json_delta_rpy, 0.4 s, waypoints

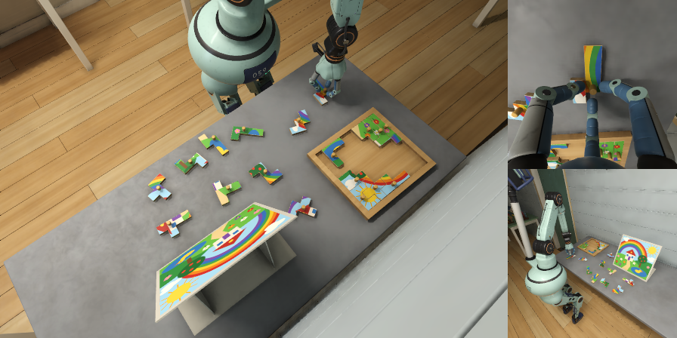R 258 117 31, 0 0 -100, 61 79 0, 26, tips 0 -21 146, 18 10 146, -18 10 146. Base. Camera 679 -517 932, -34 25 -91, 63 78 -2

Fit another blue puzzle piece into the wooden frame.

{"arm": {"position": {"x": -0.1, "y": 0.0, "z": -3.7}, "rotation": {"roll": -0.2, "pitch": -0.1, "yaw": 0.0}, "grip": 0.17, "thumb": {"thumb_x": 0.0, "thumb_y": 2.5, "thumb_z": 0.0}, "index": {"index_x": -1.6, "index_y": -1.0, "index_z": 0.0}, "middle": {"middle_x": 2.0, "middle_y": -1.0, "middle_z": 0.0}}, "base": {"forward": 0.1, "left": -0.7, "turn_left": 0.0}}
